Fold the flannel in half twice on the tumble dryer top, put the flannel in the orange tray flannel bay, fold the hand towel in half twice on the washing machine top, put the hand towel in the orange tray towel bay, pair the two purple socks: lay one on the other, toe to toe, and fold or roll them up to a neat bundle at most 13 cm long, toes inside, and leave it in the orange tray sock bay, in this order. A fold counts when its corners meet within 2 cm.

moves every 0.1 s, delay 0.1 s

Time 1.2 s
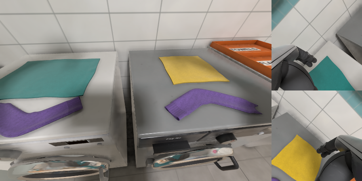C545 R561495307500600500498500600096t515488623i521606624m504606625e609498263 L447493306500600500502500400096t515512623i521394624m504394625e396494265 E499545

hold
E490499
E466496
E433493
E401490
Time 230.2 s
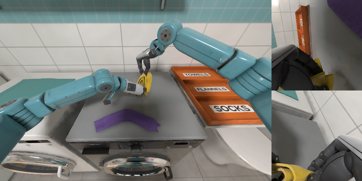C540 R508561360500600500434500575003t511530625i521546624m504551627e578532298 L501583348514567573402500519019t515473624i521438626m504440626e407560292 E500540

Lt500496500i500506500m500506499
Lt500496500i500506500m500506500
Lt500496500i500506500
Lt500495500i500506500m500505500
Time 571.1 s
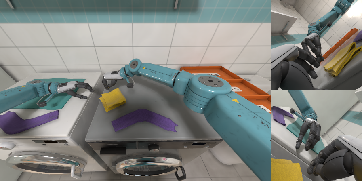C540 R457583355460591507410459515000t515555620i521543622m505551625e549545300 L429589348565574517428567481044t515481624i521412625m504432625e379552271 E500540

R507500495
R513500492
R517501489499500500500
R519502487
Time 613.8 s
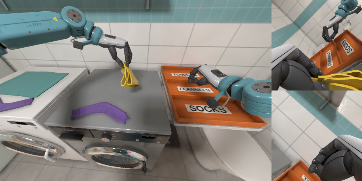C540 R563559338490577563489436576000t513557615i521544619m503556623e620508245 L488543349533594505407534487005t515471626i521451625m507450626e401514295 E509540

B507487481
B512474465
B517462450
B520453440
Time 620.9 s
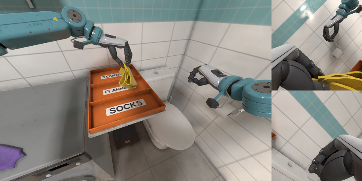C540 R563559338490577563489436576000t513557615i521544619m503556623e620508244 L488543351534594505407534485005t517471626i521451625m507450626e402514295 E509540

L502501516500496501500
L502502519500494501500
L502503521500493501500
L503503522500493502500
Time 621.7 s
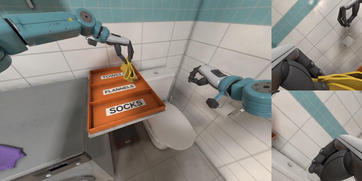C540 R563559338491577563489436576000t513557615i521544619m503556623e620508244 L490545368529595510410530468005t516471626i521451625m507450626e413513300 E509540

L499505522500492502500
L499506523500492502500
L499506523500493501500
L499507522500493501500
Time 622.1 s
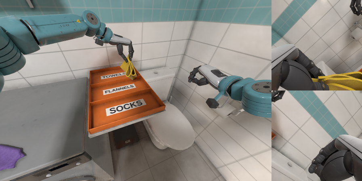C540 R563559338491577563489436576000t513557615i521544619m503556623e620508245 L490548378525596512414528458005t516471626i521451625m507450626e420515303 E509540

L499507521500493501500
L499508521499492501500
L498510520499492501500
L496514516500493501500
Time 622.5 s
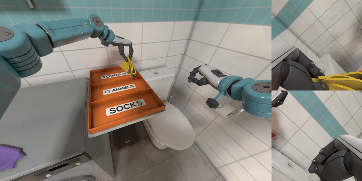C540 R563559338491577563489436576000t513557615i521544619m503556623e620508244 L489551386523596514418526449005t515471626i521451625m507450626e427518306 E509540

L493516511500495501500
L489516505500497501500
L485515500
L481510496
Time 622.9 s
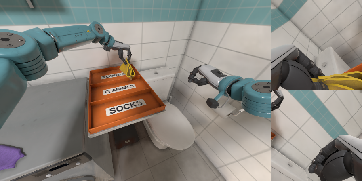C540 R563559338490577563489436576000t513557615i521544619m503556623e620508244 L484558389521597515421526445005t515471626i521451625m507450626e425520306 E509540

L479506493
L479503492
L479503492
L480504491500499500500
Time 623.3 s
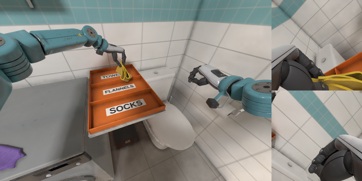C540 R563559338490577563489436576000t513557615i521544619m503556623e620508244 L476560386521597515421526445005t515471626i521451625m507450626e415520303 E509540

L481505489500498499500
L482505487501496498500
L484506485501495498500
L488507484501495499500
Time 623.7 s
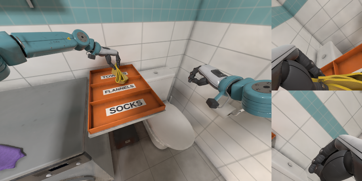C540 R563559338490577563489436576000t513557615i521544619m503556623e620508244 L468562381522596518425528441005t515471626i521451625m507450626e404518298 E509540

L492507485501496499500
L494505488501497499500
L495504491500498499500
hold
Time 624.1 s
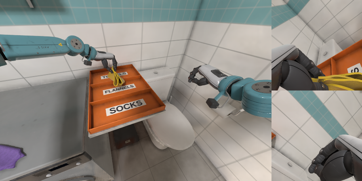C540 R563559338490577563489436576000t513557615i521544619m503556623e620508244 L465565376523595520428531438005t514471626i521451625m507450626e397516293 E509540

hold
hold
hold
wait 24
Le496508500
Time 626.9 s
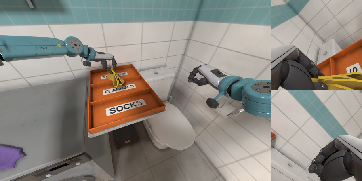C540 R563559338490577563489436576000t513557615i521544619m503556623e620508244 L465565376523595520428530438005t514471626i521451625m507450626e397516293 E509540

Le493516502
Re500499500 Le493519502
Le495518502
Le495520502
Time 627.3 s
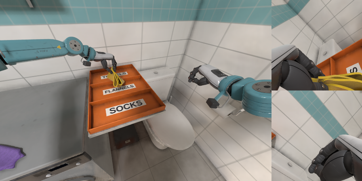C540 R563559338490577563489436576000t513557615i521544619m503556623e620508244 L465565376523595520428530438005t514471626i521451625m507450626e395523294 E509540

Le496521502
Le497521502
Le498520502
Le499521502
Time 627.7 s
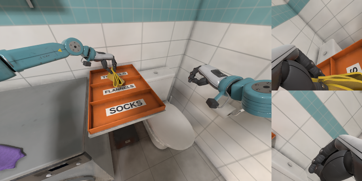C540 R563559338490577563489436576000t513557615i521544619m503556623e620508245 L465565376523595520428530438005t514471626i521451625m507450626e393532295 E509540

Le500522502
Le502522502
Le503522503
Le504522503
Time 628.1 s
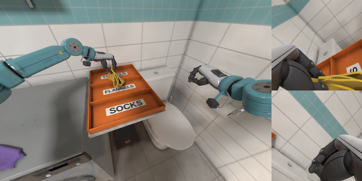C540 R563559338490577563489436576000t513557615i521544619m503556623e620508245 L465565376523595520428530438005t514471626i521451625m507450626e394542296 E509540

Le506523503
Le507522502
Le509522503
Le511523503
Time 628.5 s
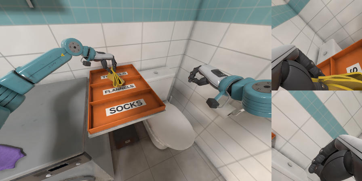C540 R563559338490577563489436576000t513557615i521544619m503556623e620508245 L465565376523595520428531438005t514471626i521451625m507450626e397551297 E509540

L500501500e510520502
L500501498501498500500
L503501495502498500500e503514498
L504501492502497500500e517533500
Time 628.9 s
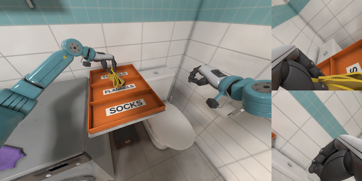C540 R563559338490577563489436576000t513557615i521544619m503556623e620508244 L465565375523595521429531437005t514471626i521451625m507450626e400558297 E509540

L499504491501495499500e529548499
L494506491500492499500e531547496
L493507490500491499500e529539494
L495506489501491499500e527533492
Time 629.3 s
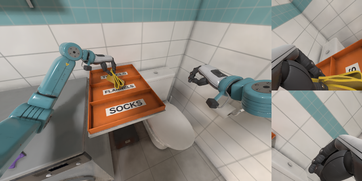C540 R563559338490577563489436576000t513557615i521544619m503556623e620508244 L464567371523594524435533432005t514471625i521451625m507450626e411577296 E509540

L496507489502492499500e523528491
L497507490502493499500e518524490
L498508491502494499500e515522489
L499501500500500500500
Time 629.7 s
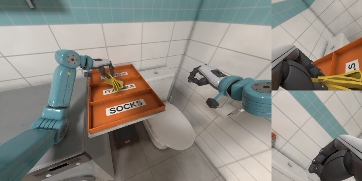C540 R563559338490577563489436576000t513557615i521544619m503556623e620508245 L462569368522593529442536427005t513470625i521451625m507449626e417584293 E509540

L499500500500500500500
hold
hold
hold
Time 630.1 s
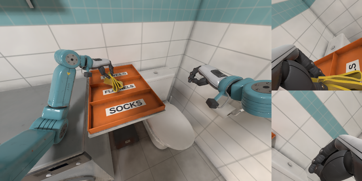C540 R563559338490577563489436576000t513557615i521544619m503556623e619508245 L462568368522593529442536427005t513470625i521451625m507449626e417584293 E509540

L499499501500500500500
L499495501
L499492500
L501491499
hold
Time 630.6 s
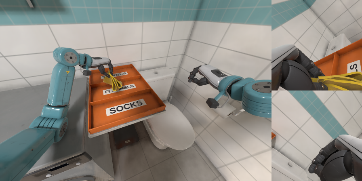C540 R563559338490577563489436576000t513557615i521544619m503556623e620508244 L462566368522593529442536427005t513470625i521451625m507449626e417583294 E509540

hold
hold
hold
hold
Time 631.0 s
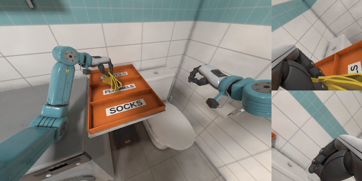C540 R563559338490577563489436576000t513557615i521544619m503556623e620508244 L462565368522593529442536427005t513470625i521451625m507449626e417582294 E509540

hold
hold
hold
L501499502500507500500
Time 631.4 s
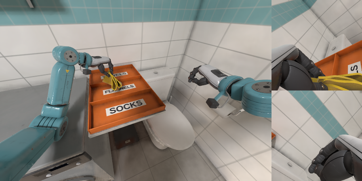C540 R563559338490577563489436576000t513557615i521544619m503556623e620508244 L462565368522593529442536427005t513470625i521451625m507449626e417582294 E509540

L502498504500514500500
L502497506500517499500
L502498506500517499500
L503498506500517499500
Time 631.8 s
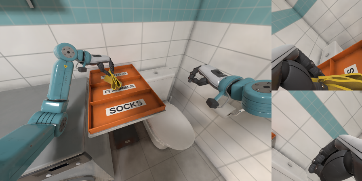C540 R563559338490577563489436576000t513557615i521544619m503556623e620508244 L463565370529593523428537442005t514471626i521451625m507449626e417578297 E509540

L503498505500516500500
L502499503500510500500
L500499501
hold
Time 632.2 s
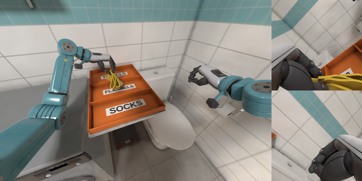C540 R563559338490577563489436576000t513557615i521544619m503556623e620508244 L464564371532593519420537453005t515471626i521451625m507449626e418573300 E509540

L500500500500500500500
hold
Le495499499
L500500500e482493497
Le472487495
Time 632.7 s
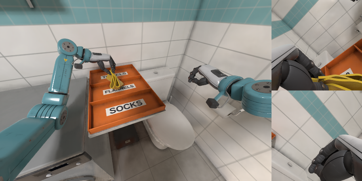C540 R563559338490577563489436576000t513557615i521544619m503556623e620508244 L464564371532593518420537454005t515471626i521451625m507449626e415572299 E509540

Le470483495
Le472482495
Le474480495
Le477478495
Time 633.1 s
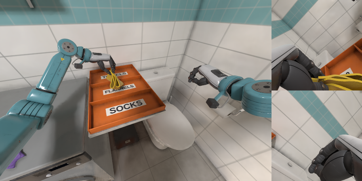C540 R563558338490577563489436576000t513557615i521544619m503556623e620508244 L464564371532593519420537453005t515471626i521451625m507449626e403564297 E509540

Le480477495
Le482477495
Le485476495
Le487476496
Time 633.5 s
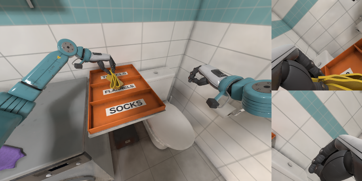C540 R563558338490577563489436576000t513557615i521544619m503556623e620508244 L464564371532593519420537453005t515471626i521451625m507449626e396554295 E509540

Le489477496
Le491478496
Le493477496
Le495477497
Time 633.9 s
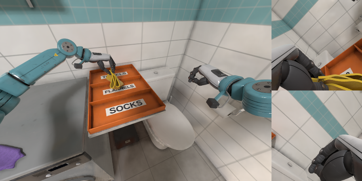C540 R563559338490577563489436576000t513557615i521544619m503556623e620508244 L464564371532593519420537453005t515471626i521451625m507449626e392544294 E509540

Le496478497
Le498478497
Le499478497
Le500479498
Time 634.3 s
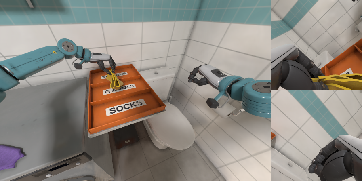C540 R563559339490577563489436576000t513557615i521544619m503556623e620508245 L464564371532593519420537453005t515471626i521451625m507449626e391535293 E509540

Le501480498
Le502479498
Le503479498
Le503484498
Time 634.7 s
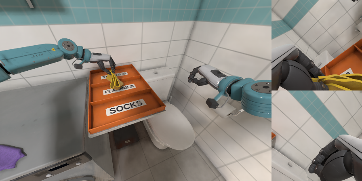C540 R563558338490577563489436576000t513557615i521544619m503556623e620508244 L464564371532593519420537453005t515471626i521451625m507449626e392526292 E509540

hold
hold
hold
hold
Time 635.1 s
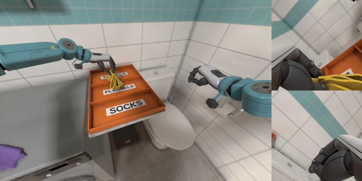C540 R563559339490577563489436576000t513557615i521544619m503556623e620508245 L464564371532593519420537453005t515471626i521451625m507449626e392525292 E509540

hold
hold
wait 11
L499502499501500498500
L498504498502501496500
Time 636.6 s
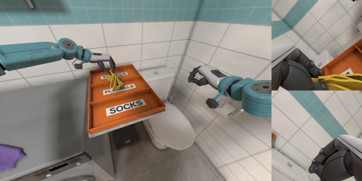C540 R563559339490577563489436576000t513557615i521544619m503556623e620508245 L464564371533593519420538454005t515471626i521451625m507449626e392525292 E509540

L496507497504501494500
L496508495505500492500
L496508495505499491500
L497508495505499491500
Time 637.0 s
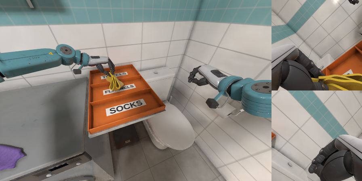C540 R563559339490577563489436576000t513557615i521544619m503556623e620508245 L463567370541588524424548456005t515470626i521451625m507449626e386532289 E509540

L497508494505498492500
L497508494505497493500
L497506495504497494500
L498504496502498496500
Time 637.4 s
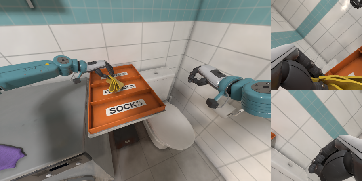C540 R563559339490577563489436576000t513557615i521544619m503556623e620508245 L462570368550581532431559458005t515470625i521451625m507449627e382539284 E509540

L499502498501499498500
hold
hold
hold
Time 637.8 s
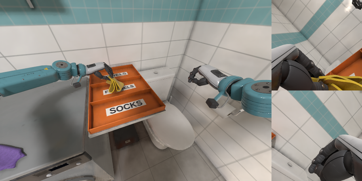C540 R563559339490577563489436576000t513557615i521544619m503556623e620508245 L462571367551579534433561458005t515470625i521451625m507449627e381541284 E509540

L499501499500497499500
L499502497501494499500
L498504494501489498500
L499504492501485498500
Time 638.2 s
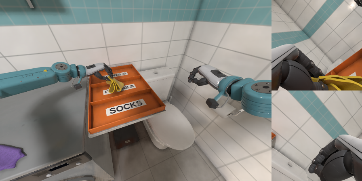C540 R563559339490577563489436576000t513557615i521544619m503556623e620508245 L461572366549578539438563452005t514470625i521451625m507449627e379540281 E509540

L499505492501483498500
L499505493501483498500
L499506493501483499500
L498506494500484500500e504486502
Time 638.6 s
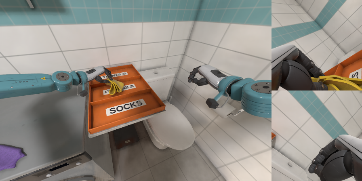C540 R563559339490577563489436576000t513557615i521544619m503556623e620508245 L460574363540576551454565440005t513470625i521451625m507449627e379530279 E509540

L498505496500487501500
L499504498500491501500e502499503
L500502499500495500500
hold
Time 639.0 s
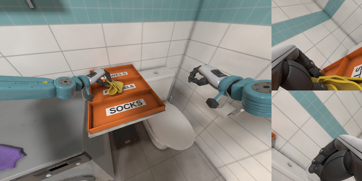C540 R563558338490577563489436576000t513557615i521544619m503556623e620508244 L460575362532576556462565433005t513470625i521451625m507449627e379528280 E509540

L500499500
hold
hold
hold
hold
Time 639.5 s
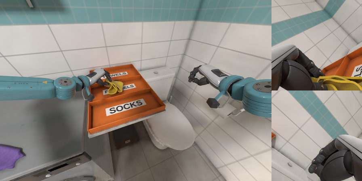C540 R563558338490577563489436576000t513557615i521544619m503556623e620508244 L460575362532576556463565434005t513470625i521451625m507448627e379528280 E509540

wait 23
L500499500499500501500
L501497502498499502500
L503494504497499502500e505491504
L505490506495500503500
L507487508492500504500e513478507
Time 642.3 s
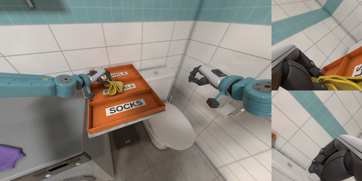C540 R563559338490577563489436576000t513557615i521544619m503556623e620508244 L460573363530579554462561431005t513470625i521451625m507449627e382524281 E509540

L510484512491500505500
L513483515490500506500e527464512
L514483515490499506500
L515485513491499506500e538461509
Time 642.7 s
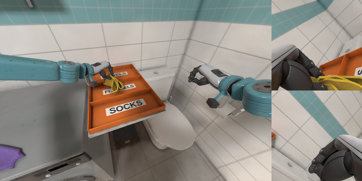C540 R563559339490577563489436576000t513557615i521544619m503556623e620508245 L465568368524587542457549424005t513470625i521452625m507449627e392510286 E509540

L515486515492499505500e539466507
L515486516493500504500e537474507
L516485515494500503500e533482507
L516488514494499503500e529490509
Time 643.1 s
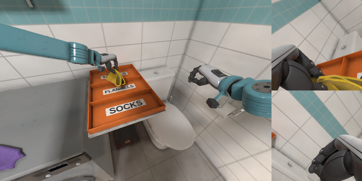C540 R563559338491577563489436576000t513557615i521544619m503556623e620508244 L471561374517593533454537419005t513471625i521452625m507449626e408499289 E509540

L518489516494499503500e523499511
L519490515494500503500
L518494515494500503500e514519518
L518496516495500503500
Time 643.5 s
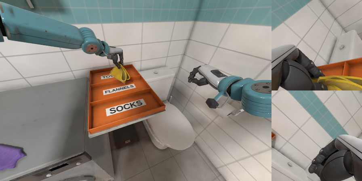C540 R563559338491577563489436576000t513557615i521544619m503556623e620508245 L478557380513596525454528416005t513471626i521452625m507449626e416502295 E509540

L519498516496500502500e518520518
L520498515498500501500
L519501514498500501500
L520502513498500501500
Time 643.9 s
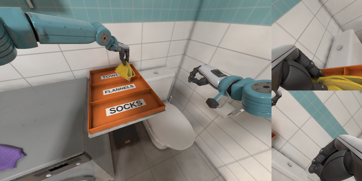C540 R563559339490577563489436576000t513557615i521544619m503556623e620508245 L486556387510598519453522415005t513471626i521452625m507449626e425509302 E509540

L519502512499500501500
L516501510499500501500
L512501508
L509501506
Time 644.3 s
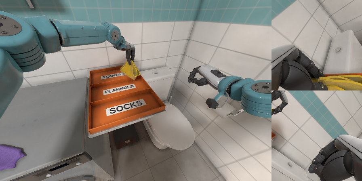C540 R563559339491577563489436576000t513557615i521544619m503556623e620508245 L494557391509598517452519414005t513471626i521452625m507450626e435514305 E509540

L505500503
hold
hold
hold
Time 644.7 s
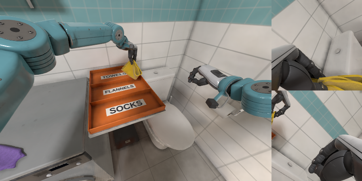C540 R563559339490577563489436576000t513557615i521544619m503556623e620508245 L495557393509598517452519414005t513471626i521452625m507450626e436515306 E509540

L500500500499500501500
hold
hold
L499500500500500500500
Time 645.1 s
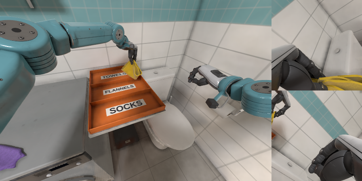C540 R563559339490577563489436576000t513557615i521544619m503556623e620508245 L495557393508598516452518414005t513471626i521452625m507450626e437515306 E509540

hold
L501501502
L502503503
L500506503
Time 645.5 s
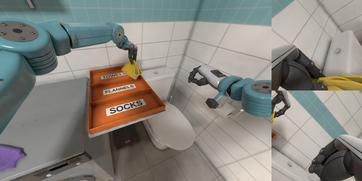C540 R563559339490577563489436576000t513557615i521544619m503556623e620508245 L496558393509598516452518414005t513471626i521452625m507450626e438516306 E509540

L495508501
L489507499499501500500
L485504496
L484503494500501500500
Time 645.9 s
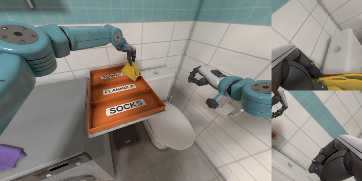C540 R563559339490577563489436576000t513557615i521544619m503556623e620508245 L492561393509598516451518414005t513471626i521453625m507450626e434517306 E509540

L484503494
L485503494e483494496
L485503494
L485504494499501500500
